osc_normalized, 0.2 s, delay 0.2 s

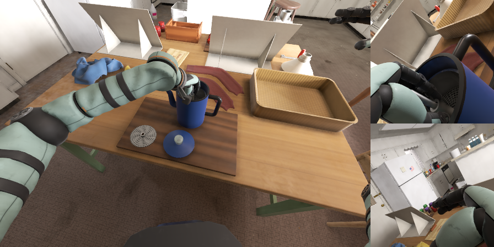R 452 -326 1174, 27 94 -19, 96 -26 11, 81, tips 13 -10 103, 18 89 104, 3 90 105. L 588 -75 910, 15 -10 -98, -71 68 -17, 14, tips 12 -27 104, 18 -55 105, 3 -52 105. Camera 196 -9 1269, 59 -7 -80, -9 -100 2

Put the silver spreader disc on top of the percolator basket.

[0.000, 0.000, 0.000, 0.000, 0.000, 0.000, -1.00, 0.000, 0.000, 0.000, 0.000, 0.000, 0.000, 0.000, 0.000, 0.000, 0.000, 0.000, 0.000, 0.000, 0.000, 0.000, 0.46, -0.001, 0.009, 0.000, 0.000, 0.010, 0.000, 0.000, -0.006, 0.000]
